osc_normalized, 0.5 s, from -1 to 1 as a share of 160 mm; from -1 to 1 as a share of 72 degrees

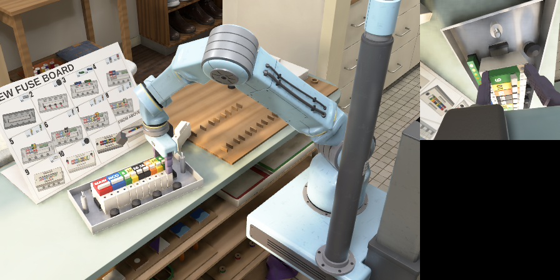R 459 255 70, 0 0 -100, -97 24 0, 55. Base. Camera -423 960 948, 56 -58 -59, -72 -69 -1

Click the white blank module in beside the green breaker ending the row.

[0.037, -0.066, 0.209, -0.007, -0.004, 0.160, -0.52, 0.000, 0.000, 0.000]
